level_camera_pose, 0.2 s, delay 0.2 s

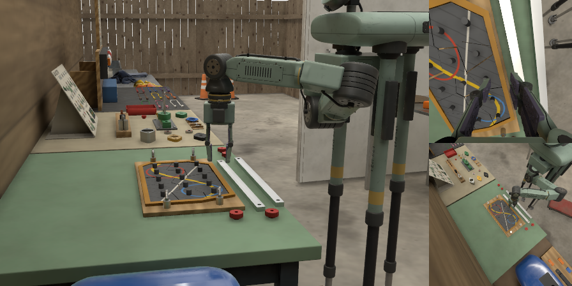R 13 346 1355, -1 100 -1, 100 1 -5, 38. Base. Camera 428, 0 22 97, 100 0 0
R503587589499600499600501495038 B500500500

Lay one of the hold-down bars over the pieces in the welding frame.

R527586594500600499599500517038
